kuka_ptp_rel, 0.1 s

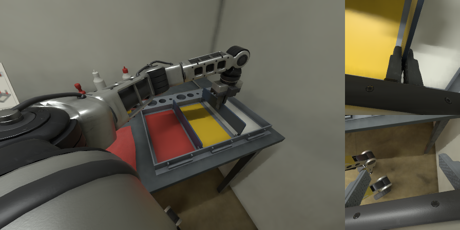R joints 82 67 -55 123 109 -82 -10, 378 -172 1046, 20 51 -84, 93 -36 0, 110. L joints 80 25 -69 65 74 -101 98, 564 179 902, 0 0 -100, 88 -48 1, 5. Torso joints 350. Base. Head 42 42. Camera 102 56 1230, 55 50 -67, 67 -74 0

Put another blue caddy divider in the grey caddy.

L: PTP_REL {A1 -0.18, A2 0.01, A3 -0.03, A4 -0.03, A5 -0.09, A6 0.18, A7 -0.05}
L: GRIP(0.4)
